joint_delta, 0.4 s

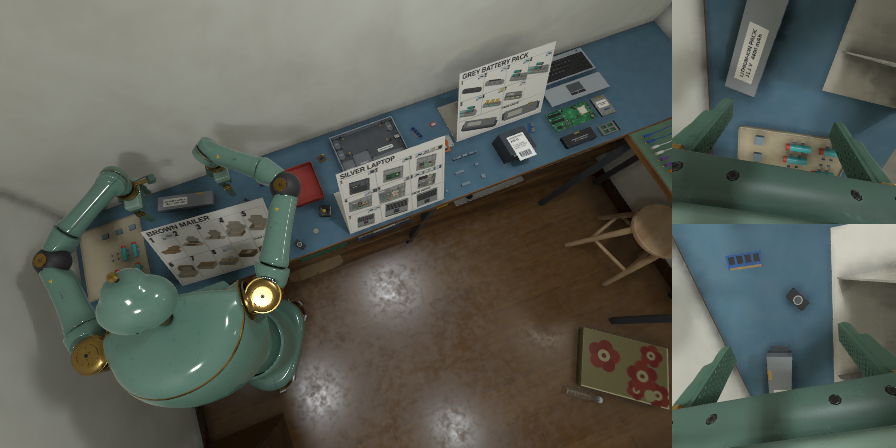R joints 118 36 -108 86 -106 101 106, 554 -207 192, 0 0 -100, -100 0 0, 110. L joints 103 20 -86 77 133 -118 5, 559 95 190, -1 0 -100, -100 4 1, 103. Torso joints 286. Base. Camera -104 -420 1354, 29 -8 -95, -35 -94 -2

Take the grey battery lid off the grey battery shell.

L447419517382425524402491 B500500500
